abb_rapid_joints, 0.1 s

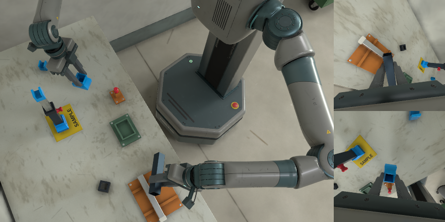R joints 81 36 -79 89 -83 92 -71, 631 -168 878, -14 20 -97, -83 -55 1, 39. L joints 73 66 -79 106 88 -50 72, 654 320 857, 41 -43 -80, 44 -68 59, 30. Torso joints 631. Base. Camera 792 447 1914, -29 -27 -92, -76 65 6
T_ROB_R: MoveAbsJ [81.4,36.1,-78.5,89.2,-83.4,91.8,-70.6], vmax, fine, tool0;
T_ROB_R: g_MoveTo 39.1;
T_ROB_L: MoveAbsJ [72.5,66.3,-79.3,106.0,87.6,-50.4,72.1], vmax, fine, tool0;
T_ROB_L: g_MoveTo 29.9;
Set_torso [630.9];
Set_base [0.0,0.0,0.0];

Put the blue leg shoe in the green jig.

T_ROB_R: MoveAbsJ [81.3,32.1,-79.6,92.3,-85.3,87.0,-52.6], vmax, fine, tool0;
T_ROB_R: g_MoveTo 29.1;
T_ROB_L: MoveAbsJ [69.6,68.0,-77.6,106.8,91.7,-43.5,58.7], vmax, fine, tool0;
T_ROB_L: g_MoveTo 19.6;
Set_torso [629.0];
